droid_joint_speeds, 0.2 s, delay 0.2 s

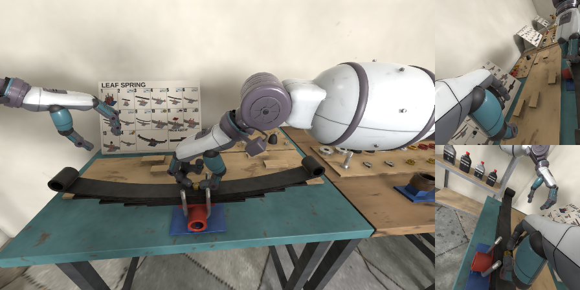R joints 135 47 -88 127 93 -52 10, 575 25 99, 2 7 -100, 29 95 7, 6, tips 24 39 133, 27 77 136, 9 55 82. L joints -24 105 71 110 116 -46 -20, 718 298 170, 17 -20 -97, -63 73 -26, 57, tips 21 -19 153, 30 -97 155, 6 -96 155. Torso joints 276. Base. Head -4 31. Camera 268 -6 399, 85 -6 -52, -7 -100 0

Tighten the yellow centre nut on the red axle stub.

[-0.17, -0.10, 0.18, -0.23, 0.57, -0.23, -1.03, 0.94, 0.000, 0.000, 0.000, 0.000, 0.000, 0.000, 0.000, 0.000, 0.000, 0.00, 0.00, 0.00, 0.00, 0.00, 0.00, 0.00, 0.52, 0.000, 0.000, 0.000, 0.000, 0.000, 0.000, 0.000, 0.000, 0.000, -0.001, 0.000, 0.000, 0.00, 0.00, 0.00]
